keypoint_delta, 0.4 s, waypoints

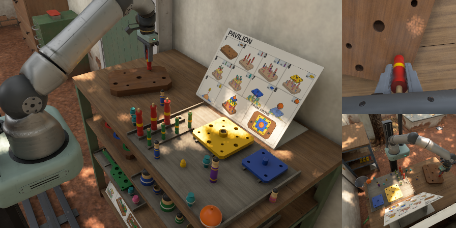R -101 577 1232, 0 100 0, -55 0 84, 21. Base. Camera 1533, 0 59 81, 100 0 0

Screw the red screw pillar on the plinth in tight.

R501499500474500498526500502 B500500500
